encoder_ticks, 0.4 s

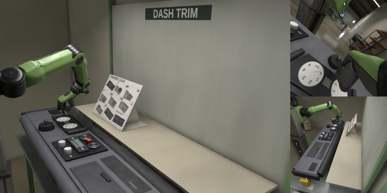R joints -54 122 75 69 36, 426 -420 965, 11 12 -99, -15 98 10, 0, tips 21 44 80, 18 48 124, 6 44 74, -10 40 66. Torso joints 707. Base. Camera -1164 -195 1505, 87 -42 -27, -43 -90 1
1435,3438,2902,2832,2460,0,21,44,80,18,48,124,6,44,74,-10,40,66,707,0,0,2048

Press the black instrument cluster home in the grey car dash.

1504,3443,2914,2943,2492,0,22,44,80,17,46,124,6,44,74,-10,40,66,707,0,0,2048
